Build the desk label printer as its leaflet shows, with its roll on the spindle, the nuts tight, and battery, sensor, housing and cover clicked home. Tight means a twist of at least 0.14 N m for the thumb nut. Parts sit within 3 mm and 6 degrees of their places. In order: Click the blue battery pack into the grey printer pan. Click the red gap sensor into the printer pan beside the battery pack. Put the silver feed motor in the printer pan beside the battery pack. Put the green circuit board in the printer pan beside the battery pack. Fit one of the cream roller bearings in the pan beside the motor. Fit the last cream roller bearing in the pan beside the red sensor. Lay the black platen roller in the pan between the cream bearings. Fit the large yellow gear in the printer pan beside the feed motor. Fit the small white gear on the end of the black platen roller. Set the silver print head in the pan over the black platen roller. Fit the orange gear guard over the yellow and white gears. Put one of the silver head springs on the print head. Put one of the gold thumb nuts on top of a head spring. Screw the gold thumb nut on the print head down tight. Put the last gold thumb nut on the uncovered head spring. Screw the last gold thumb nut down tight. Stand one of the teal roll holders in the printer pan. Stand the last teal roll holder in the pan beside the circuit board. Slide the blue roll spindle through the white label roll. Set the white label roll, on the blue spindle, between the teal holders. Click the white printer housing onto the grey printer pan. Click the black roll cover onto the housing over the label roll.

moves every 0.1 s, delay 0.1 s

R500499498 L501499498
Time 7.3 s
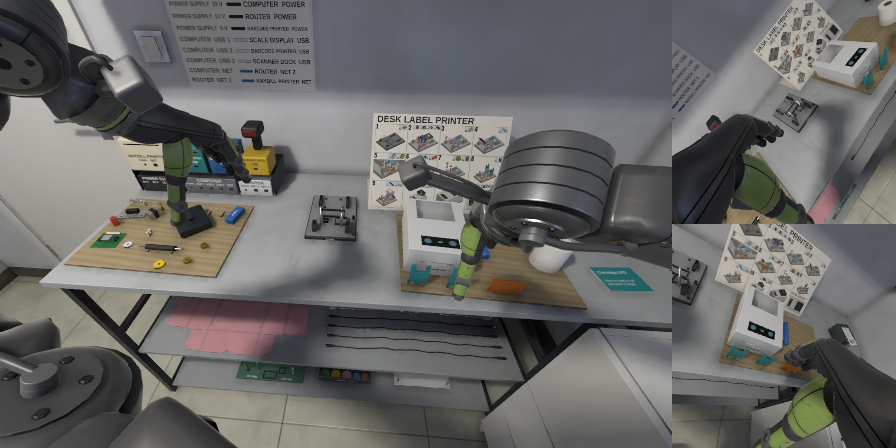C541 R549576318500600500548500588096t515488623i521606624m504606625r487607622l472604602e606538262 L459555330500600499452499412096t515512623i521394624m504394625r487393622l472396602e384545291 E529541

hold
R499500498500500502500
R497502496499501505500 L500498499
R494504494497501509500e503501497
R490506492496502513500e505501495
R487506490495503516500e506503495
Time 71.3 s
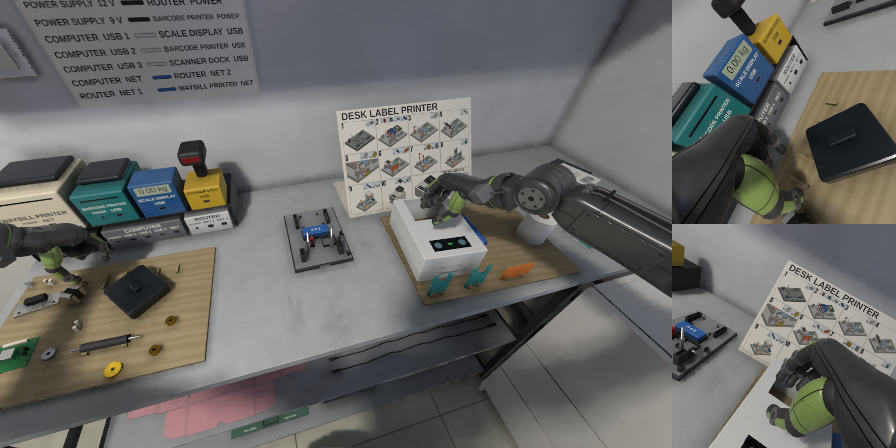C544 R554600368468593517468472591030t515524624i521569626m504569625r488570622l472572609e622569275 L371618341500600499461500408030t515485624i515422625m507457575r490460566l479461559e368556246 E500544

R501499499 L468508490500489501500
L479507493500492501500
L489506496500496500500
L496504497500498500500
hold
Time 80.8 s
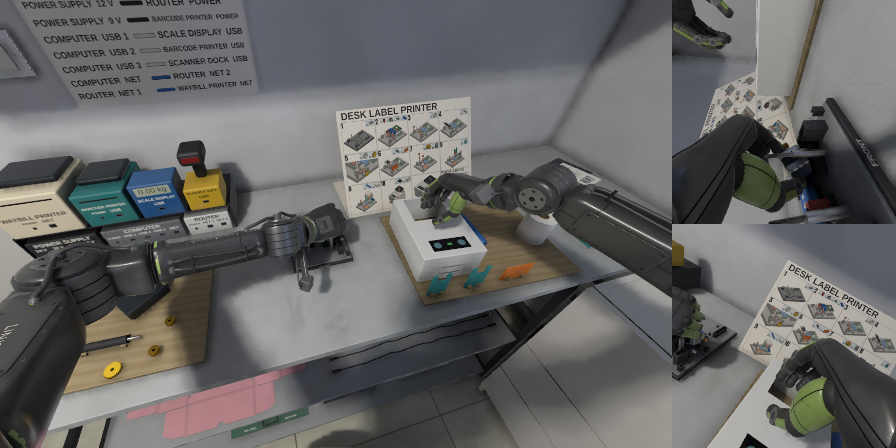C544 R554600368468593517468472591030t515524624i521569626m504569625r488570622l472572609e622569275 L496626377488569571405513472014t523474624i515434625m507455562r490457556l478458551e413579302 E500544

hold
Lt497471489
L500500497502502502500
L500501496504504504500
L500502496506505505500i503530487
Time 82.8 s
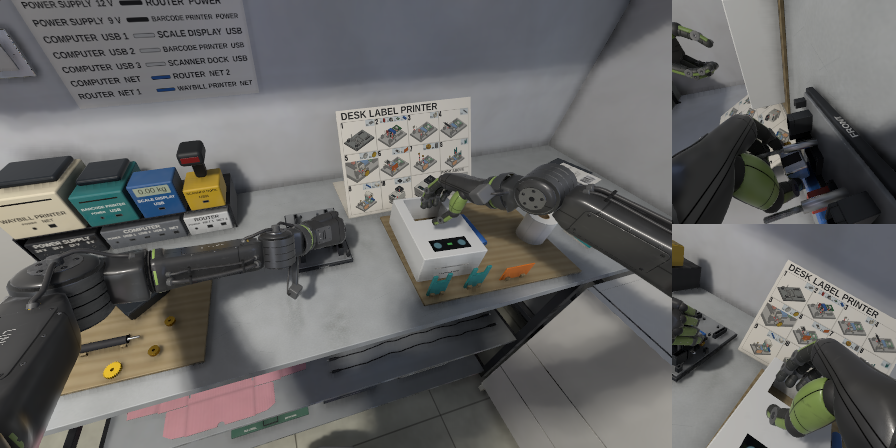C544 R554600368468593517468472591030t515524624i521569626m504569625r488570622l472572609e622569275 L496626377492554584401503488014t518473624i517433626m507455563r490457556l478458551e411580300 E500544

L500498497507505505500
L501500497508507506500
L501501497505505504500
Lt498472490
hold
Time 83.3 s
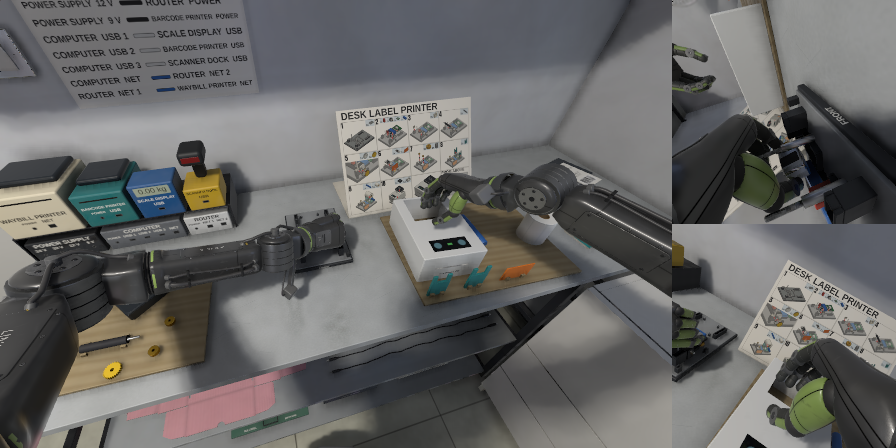C544 R554600368468593517468472591030t515524624i521569626m504569625r488570622l472572609e622569275 L496626377495546589400497496014t519473624i517433626m507456564r490457556l478458551e411580300 E500544

hold
L501501496502502499500
L501502494502502497500
L502503493501502495500
L503503493501502494500
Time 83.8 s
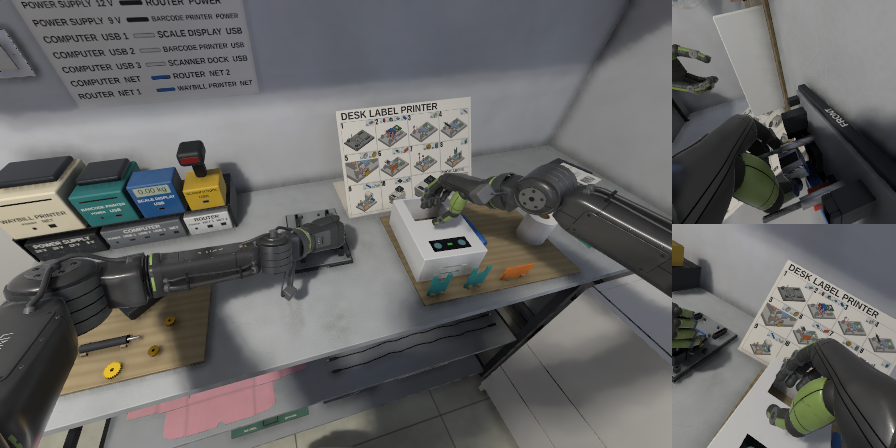C544 R554600368468593517468472591030t515524624i521569626m504569625r488570622l472572609e622569275 L497626377497546589400500496014t518473624i517433626m507456564r490457556l478458551e410581299 E500544

L503505493502502495500
L502507494502502497500
L501507494
L500498499500500500500
hold
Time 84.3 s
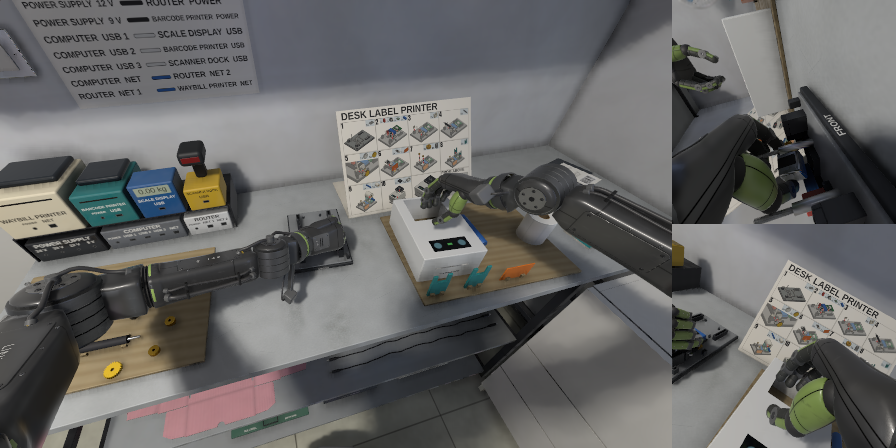C544 R554600368468593517468472591030t515524624i521569626m504569625r488570622l472572609e622569275 L497627376500546589400506497014t513473624i518433626m507456564r490457556l478458551e410586297 E500544

Lt505472490
hold
hold
hold
L501497498501501502500
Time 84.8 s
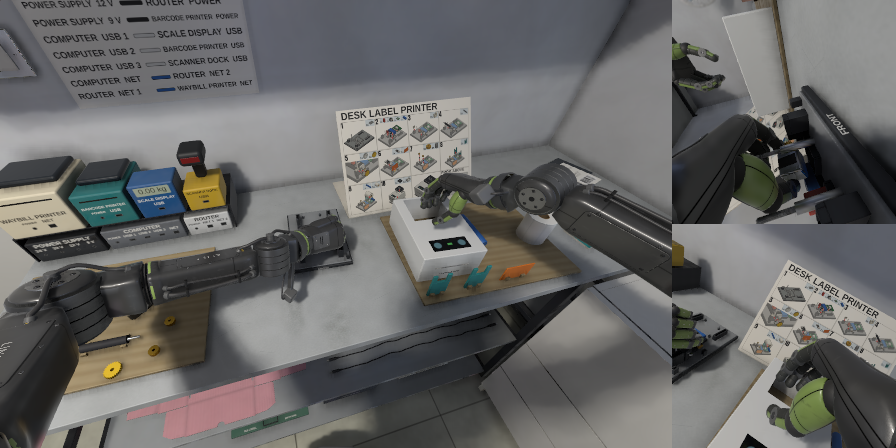C544 R554600368468593517468472591030t515524624i521569626m504569625r488570622l472572609e622569275 L497627376500547588400505497014t515473624i518433626m507456564r490457556l478458551e410585297 E500544

L502496497500501505500
L503497496498502508500
L504499496497503510500
L503499496498503507500
L502498496
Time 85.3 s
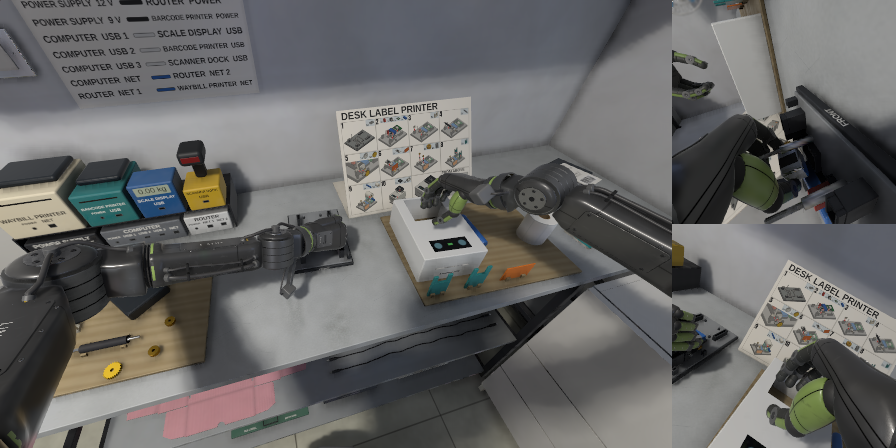C544 R554600367468593517468472591030t515524624i521569626m504569625r488570622l472572609e622569274 L497627376496549587400493500014t516473624i518433626m507456563r490457556l478458551e411577301 E500544

hold
L502498496501500501500
hold
hold
Lt504472490
L503500495504500500500
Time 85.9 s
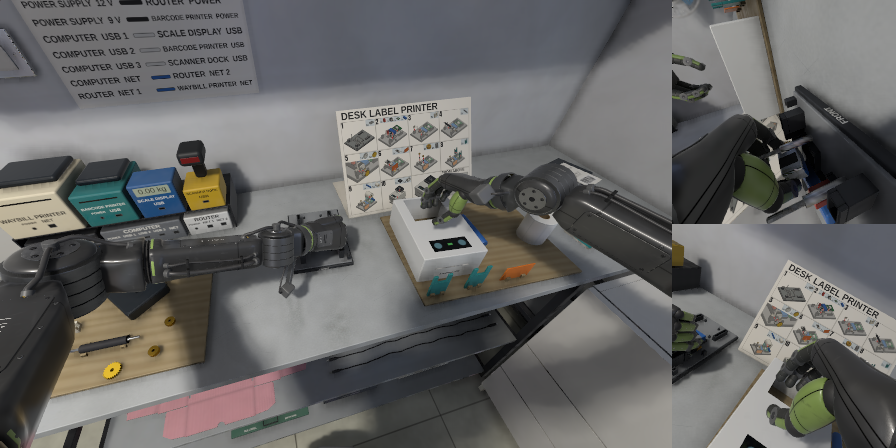C544 R554600367468593517468472591030t515524624i521569626m504569625r488570622l472572609e622569274 L497627376496550587400492500014t516473624i518433626m507456564r490457556l478458551e412575302 E500544

L503500494508499499500
L502501492510499499500
L502502491510500499500
L502504491509500500500
L499498499498500500500
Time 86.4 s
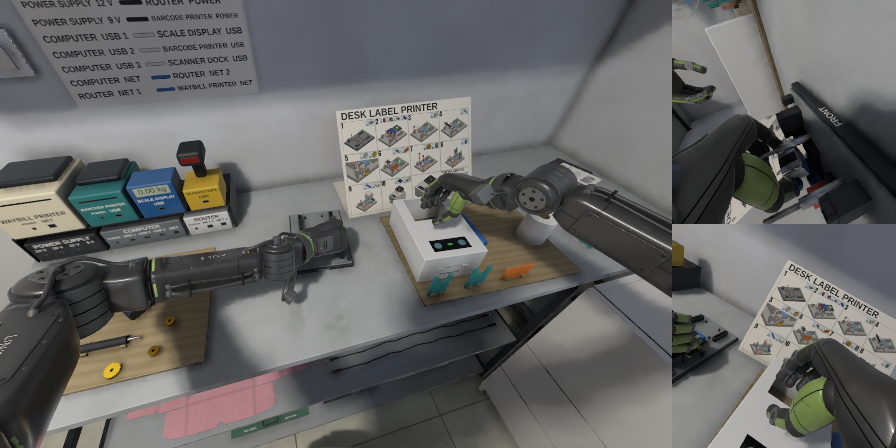C544 R554600367468593517468472591030t515524624i521569626m504569625r488570622l472572609e622569274 L498626375496539592400494498014t519473624i517433626m507456565r490457556l478458551e411584298 E500544

L500498500
hold
Lt500472490
hold
hold
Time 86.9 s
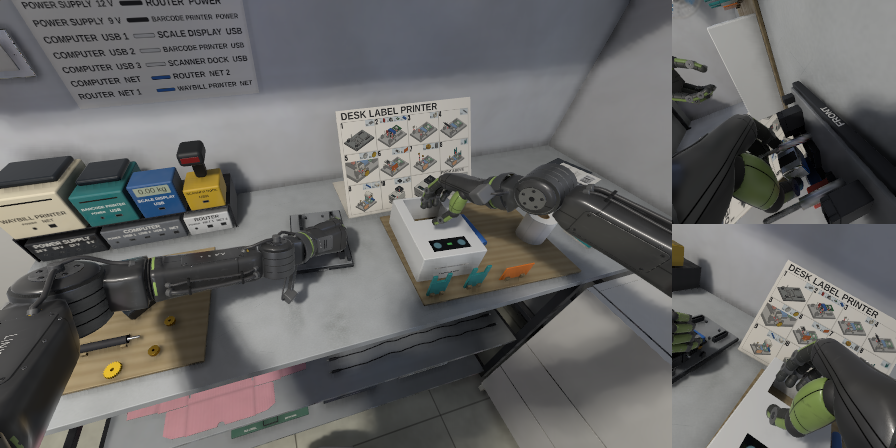C544 R554600368468593517468472591030t515524624i521569626m504569625r488570622l472572609e622569275 L497626375496542591400494498014t519473624i517433626m507456564r490457556l478458551e411582299 E500544

L499497499502500499500
L499496498504499497500
L500498497508498492500
L500500496510498489500
L499501495510498489500
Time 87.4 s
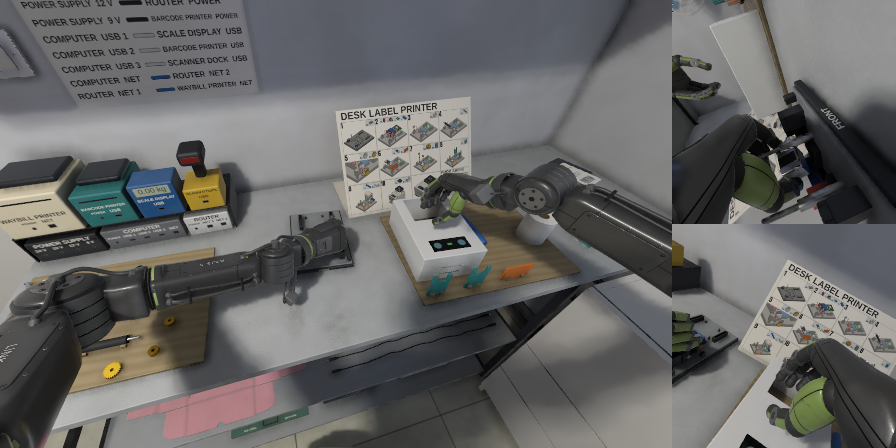C544 R554601368468593517468472591030t515524624i521569626m504569625r488570622l472572609e622569275 L498626375497537593400501496014t519473624i517433626m507455564r490457556l478458551e410588295 E500544

L499502494509499491500
L499502495507499495500
L499502496504500498500
hold
hold
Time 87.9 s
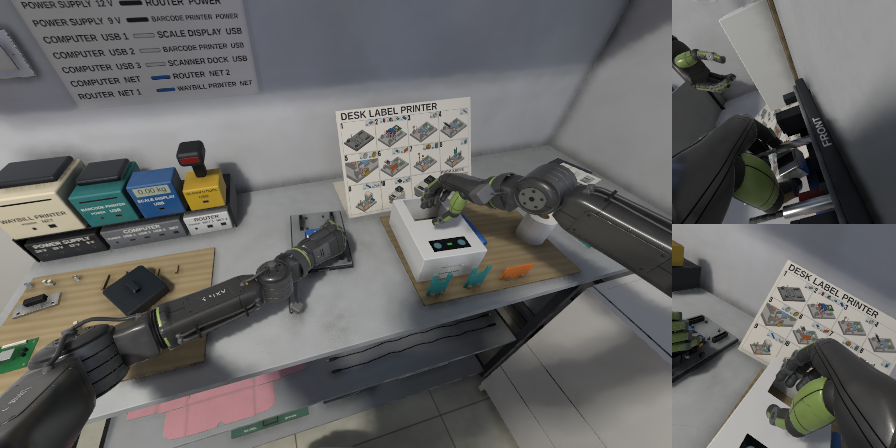C544 R554600368468593517468472591030t515524624i521569626m504569625r488570622l472572609e622569275 L497626375498527596401515494014t518473624i518433626m507455565r490457556l478458551e412603286 E500544

hold
L501502495505501501500
L502504493509501502500
L503505492511502503500
L499498499500500500500
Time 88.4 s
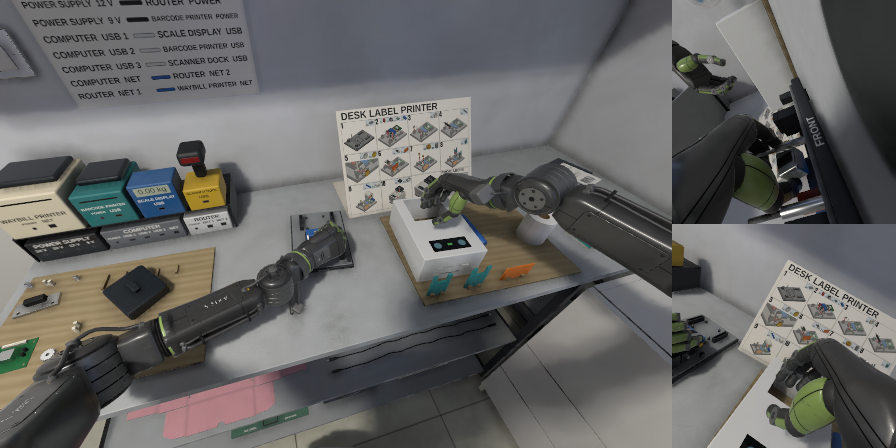C544 R554601368468593517468472591030t515524624i521569626m504569625r488570622l472572609e622569275 L498625375498522598401514495014t518473624i518433626m507455566r490457556l478458551e413606284 E500544

hold
L499499499
hold
hold
hold
L499496498
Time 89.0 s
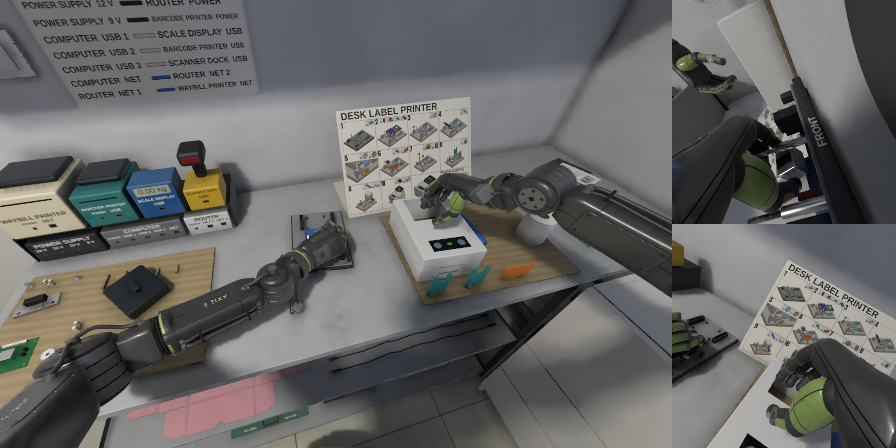C544 R554600368468593517468472591030t515524624i521569626m504569625r488570622l472572609e622569275 L498625375498523597401515495014t517473624i517432626m507455564r490457556l478458551e413605284 E500544

L499493498
L499486497
L499477496
L500470495
L499470493
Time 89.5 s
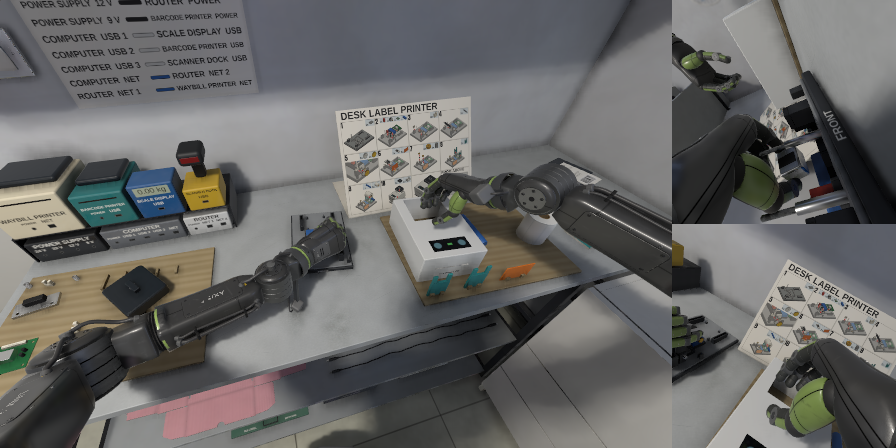C544 R554601367468593517468472591030t515524624i521569626m504569625r488570622l472572609e622569274 L497621374498523597401514495014t517473624i517433626m507455563r490457556l478458551e411603285 E500544

L500474488501500501500
L502481479501499502500
L503489466500498504500e493493500
L504495456501498505500e494499496
L504501452501498505500
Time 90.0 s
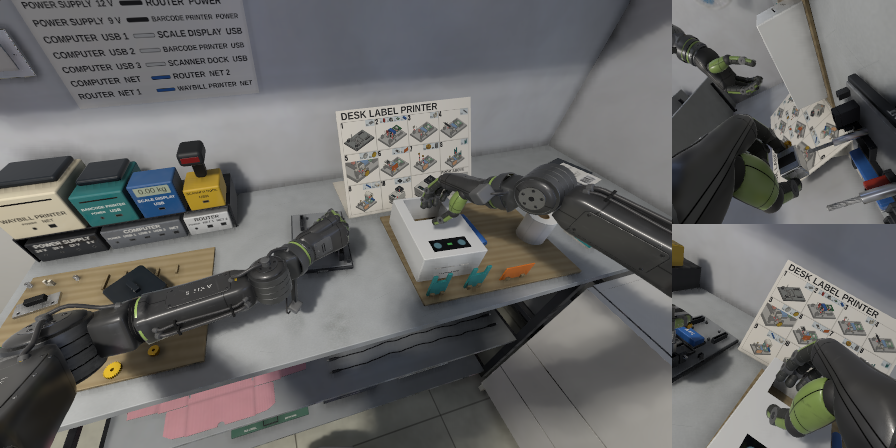C544 R554601368468593517468472591030t515524624i521569626m504569625r488570622l472572609e622569275 L498610365496522598401511494014t517473624i517433626m507455562r490457556l478458551e406596288 E500544

L503505451501498504500
L501509452501498503500
L499513454e498517482
L498518462
L498522472
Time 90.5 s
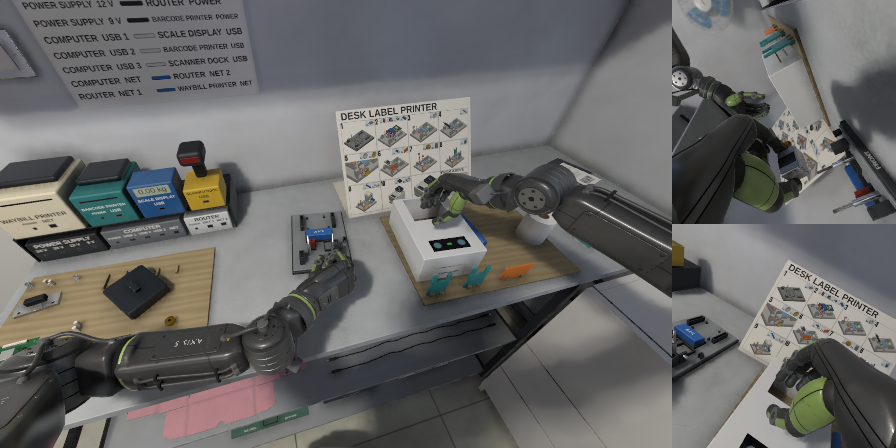C544 R554600368468593517468472591030t515524624i521569626m504569625r488570622l472572609e622569275 L499613339492520598401505491014t517473624i517433626m507455562r490457556l478458551e404603281 E500544

L499526485
L500526494
L500521498
L499514499
hold
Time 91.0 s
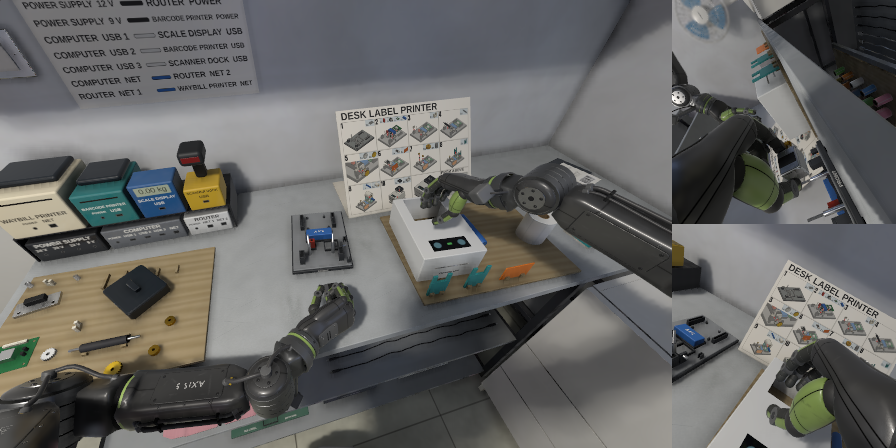C544 R554600368468593517468472591030t515524624i521569626m504569625r488570622l472572609e622569275 L499626331492520598401505491014t517473624i517433626m507455562r490457556l478458551e404609272 E500544

L499501499
hold
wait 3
L498498500
hold
L498499499
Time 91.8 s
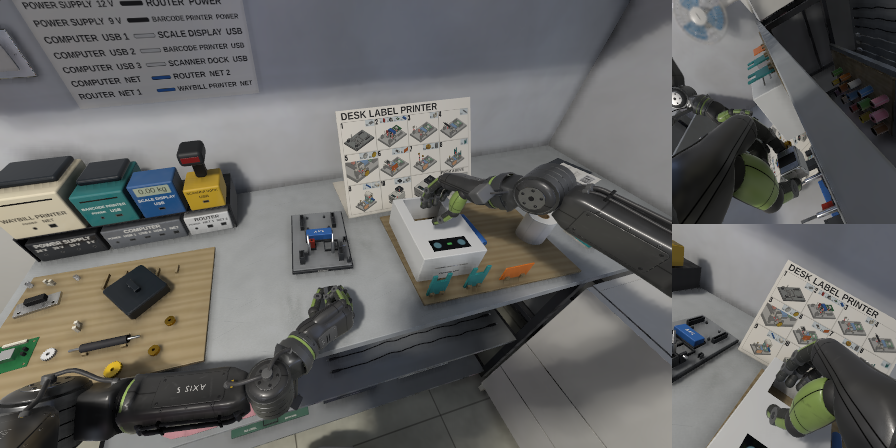C544 R554600368468593517468472591030t515524624i521569626m504569625r488570622l472572609e622569275 L499628332492520598401505491014t517473624i517433626m507455562r490457556l478458551e404610272 E500544

hold
L499499499
hold
L499501499
L499504499
L500507499e501500501
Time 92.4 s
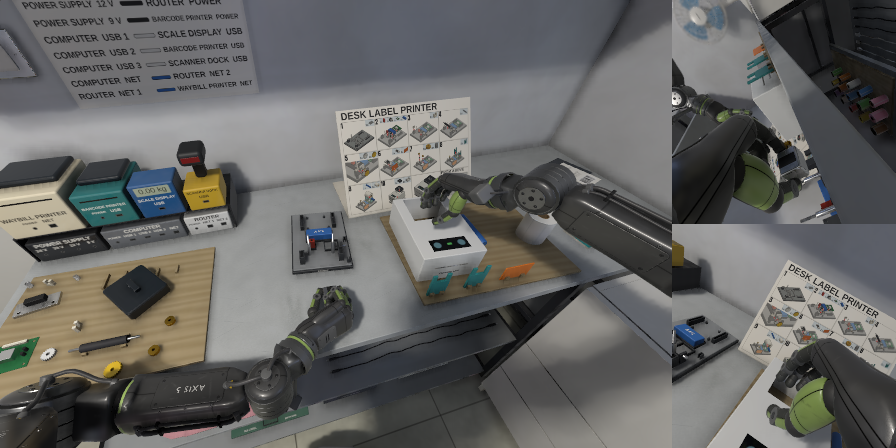C544 R554600368468593517468472591030t515524624i521569626m504569625r488570622l472572609e622569275 L499628332492520598401505491014t517473624i517433626m507455562r490457556l478458551e404610271 E500544

L500508499
L499505499
hold
hold
L499499500
hold
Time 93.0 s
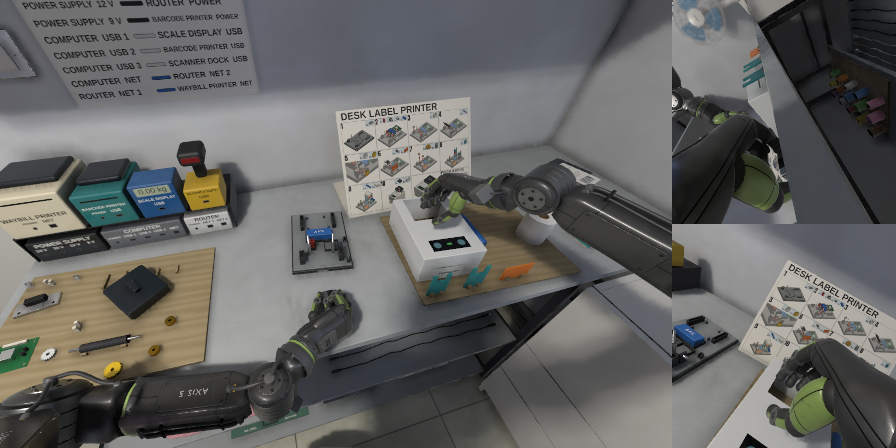C544 R554600368468593517468472591030t515524624i521569626m504569625r488570622l472572609e622569275 L499632331492520598401505491014t517473624i517433626m507455562r490457556l478458551e404610271 E500544

hold
L499501499t503473490i503531486
L499503499
L500503499
L500503499
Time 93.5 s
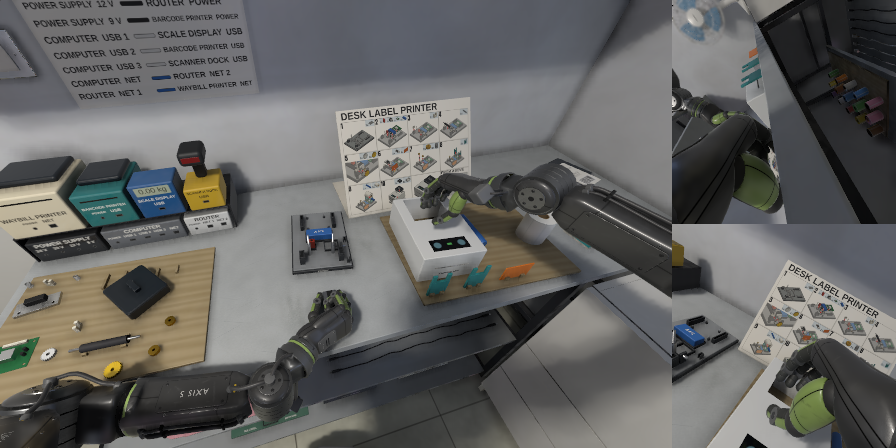C544 R554601368468593517468472591030t515524624i521569626m504569625r488570622l472572609e622569275 L498633332492520598401505491015t518474624i516434625m507455562r490457556l478458551e405611271 E500544

L499504499
L499505499
L499498499
hold
hold
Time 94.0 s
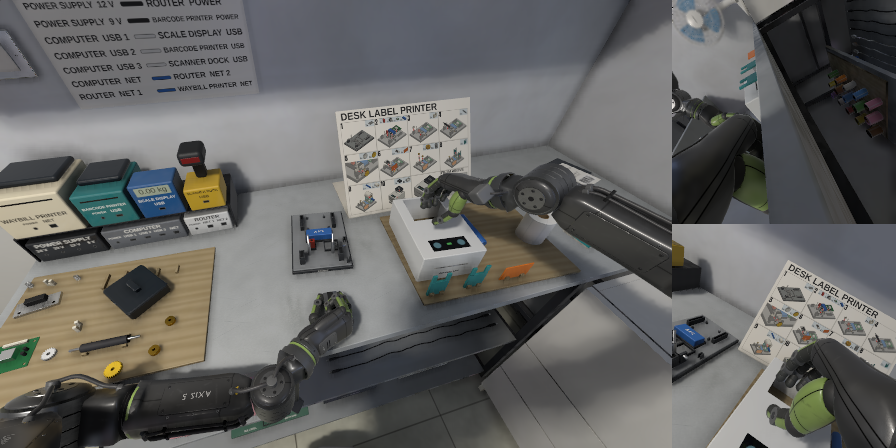C544 R554600368468593517468472591030t515524624i521569626m504569625r488570622l472572609e622569276 L499634332492520598401505491015t516475624i515434625m507455562r490457556l478458551e405611271 E500544

hold
Lt502470490i505529488
hold
hold
hold
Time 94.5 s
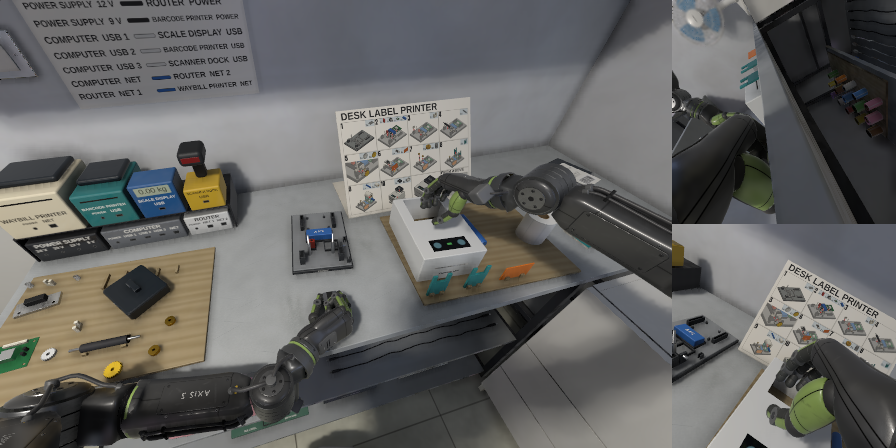C544 R554600368468593517468472591030t515524624i521569626m504569625r488570622l472572609e622569275 L499634332492520598401505491015t517475624i515434625m507455562r490457556l478458551e405611270 E500544

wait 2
L499500500t501483496i503517495
Lt500498500i500502500
L499499499t500502500i500498500
Lt501504500i500496500
Li500496500
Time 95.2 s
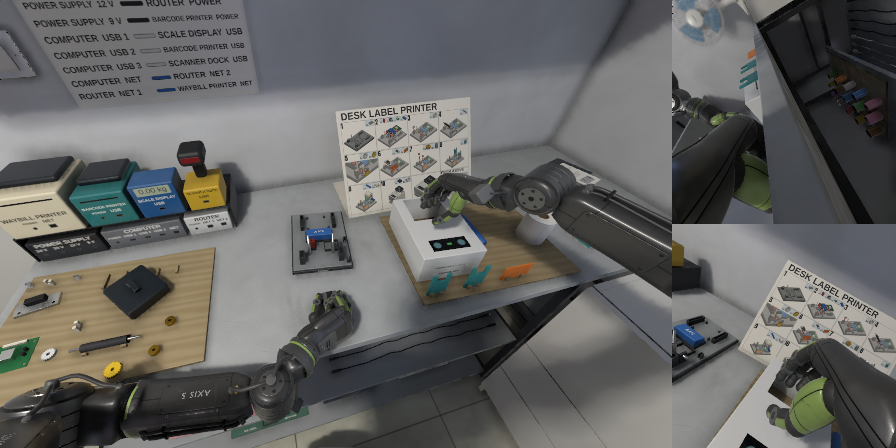C544 R554600368468593517468472591030t515524624i521569626m504569625r488570622l472572609e622569275 L499634332492520598401505491018t517477625i515433625m507455562r490457556l478458551e405611270 E500544

hold
Lt499502500i500499500m500501504r500501502l500501501
Lt498500500m500501506r500501504l501502505
L499498499t498500500i500499500l500502504
L499496499i500498500m499500506r500502507l501502504
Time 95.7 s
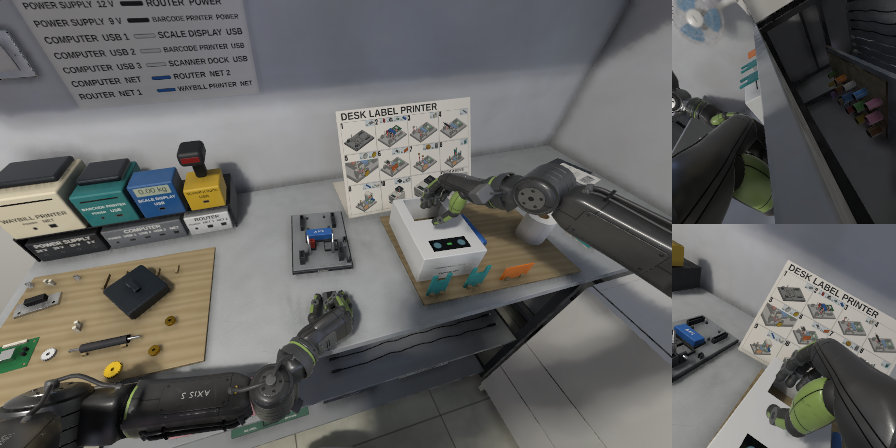C544 R554600368468593517468472591030t515524624i521569626m504569625r488570622l472572609e622569275 L499634332492520598401505491022t517480625i515429625m507456564r490458557l478459551e405611270 E500544

L499492500t499505500i500493500m499500506l500501505
L499487500
L499484499498500500500r500500502
L499484499495500499500m500500501
L499487500491499498500
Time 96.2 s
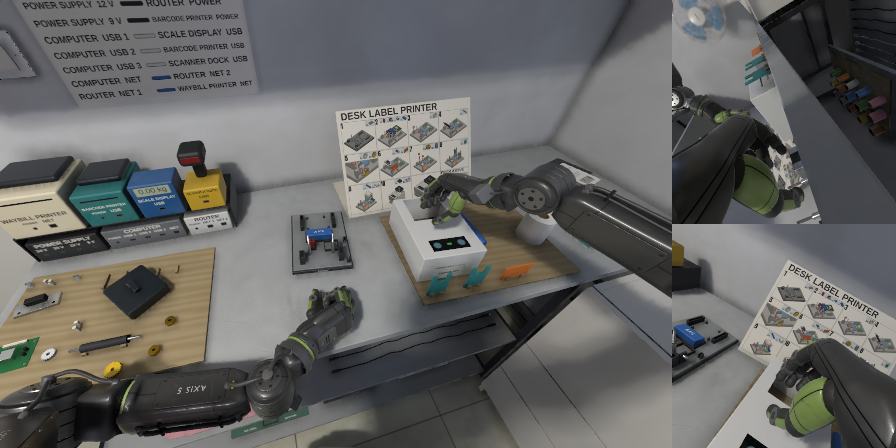C544 R554600368468593517468472591030t515524624i521569626m504569625r488570622l472572609e622569275 L499629332492521597401505491030t515484625i515422625m506456573r490460565l478461559e404610272 E500544

L500491501486499498500
L500494501483499498500
L500495500482499498500
L500496500482499497500e499483518
L499495501482499497500
